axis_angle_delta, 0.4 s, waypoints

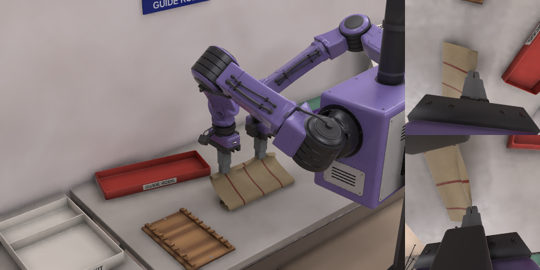R 484 -56 885, 0 0 -100, 99 -14 0, 2. L 504 85 885, -1 0 -100, 99 -14 -1, 2. Base. Camera -582 1209 1815, 64 -61 -46, -70 -72 -2

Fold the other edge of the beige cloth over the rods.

right position: 1.8 -0.3 -4.5; rotation: 0.06 -0.97 -0.23 0.5; gripper: 0.0
left position: 1.8 -0.3 -4.5; rotation: -0.08 -1.00 0.03 0.5; gripper: 0.0
base: 0.0 0.0 0.0
